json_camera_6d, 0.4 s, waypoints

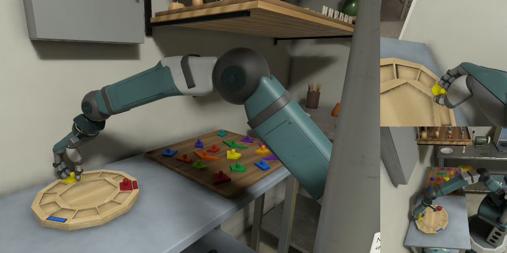R -334 135 699, 1 94 34, -93 -12 34, 25, tips 15 27 124, 24 66 125, 6 68 125. Base. Camera 367, 1 -96 -28
{"arm": {"position": [-0.334, 0.135, 0.699], "rotation": [-0.361, 0.318, -0.877, -0.933, -0.118, 0.341], "gripper": 0.025, "thumb": [0.015, 0.027, 0.124], "index": [0.024, 0.066, 0.125], "middle": [0.006, 0.068, 0.125]}, "base": [0.000, 0.000, 0.000]}

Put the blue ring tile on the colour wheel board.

{"arm": {"position": [-0.331, 0.084, 0.697], "rotation": [-0.372, 0.317, -0.872, -0.928, -0.118, 0.353], "gripper": 0.025, "thumb": [0.015, 0.027, 0.124], "index": [0.024, 0.066, 0.125], "middle": [0.006, 0.066, 0.125]}, "base": [0.000, 0.000, 0.000]}
